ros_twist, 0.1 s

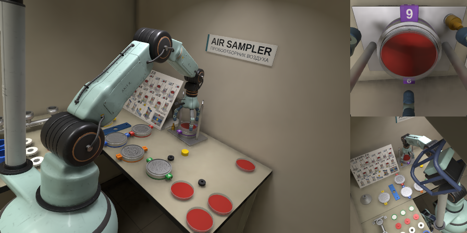R 581 -10 89, 1 0 -100, 72 70 0, 124, tips 0 -71 147, 61 35 147, -60 35 147. Base. Camera -297 -462 586, 77 47 -43, 56 -82 10

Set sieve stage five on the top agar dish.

twist: {linear: {x: -0.145, y: 0.064, z: 0.024}, angular: {x: 0.00, y: -0.01, z: 0.29}}
gripper: {position: 0.127}
thumb: {thumb_x: 0.000, thumb_y: 0.000, thumb_z: 0.000}
index: {index_x: 0.000, index_y: 0.000, index_z: 0.000}
middle: {middle_x: 0.000, middle_y: 0.000, middle_z: 0.000}
cmd_vel: {linear: {x: 0.000, y: 0.000}, angular: {z: 0.00}}
